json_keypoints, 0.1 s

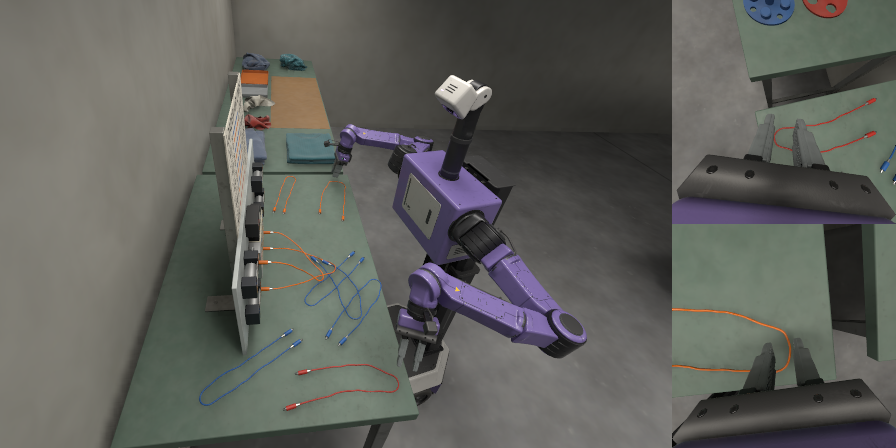R 211 -589 62, 25 -4 -97, -18 -98 0, 28. L 394 448 164, 30 44 -85, 82 -57 0, 28. Base. Camera 771 780 954, -31 -71 -64, -94 33 8
{"right": {"points": [180.9, -583.2, 177.6, 215.3, -565.1, 61.6, 206.9, -612.0, 61.6]}, "left": {"points": [358.3, 395.5, 265.4, 414.2, 434.3, 163.7, 374.8, 461.6, 163.8]}, "base": [0.0, 0.0, 0.000]}

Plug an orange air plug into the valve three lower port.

{"right": {"points": [196.7, -577.7, 188.6, 232.2, -556.1, 73.6, 228.4, -603.6, 73.3]}, "left": {"points": [358.7, 395.3, 265.4, 414.5, 434.1, 163.7, 375.1, 461.4, 163.8]}}
